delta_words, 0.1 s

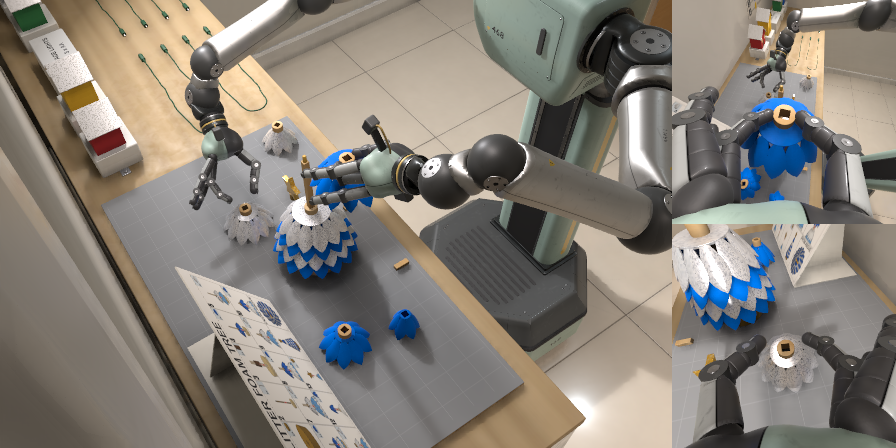R -263 1122 946, 35 50 -79, -91 0 -40, 41, tips 0 -30 145, 23 103 129, 0 29 147, -23 99 133. L -15 828 758, -58 50 65, 74 -1 67, 22, tips 0 21 145, 23 -78 145, 0 -18 146, -23 -87 141. Base. Camera 1236, -4 80 60, 100 5 0

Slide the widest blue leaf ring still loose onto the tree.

R right 0 open 1t500499500i500500501m500500500r500503497 L right 0 tipaway 0 close 15t500493498i500500500m500511496r500500500 B500500500
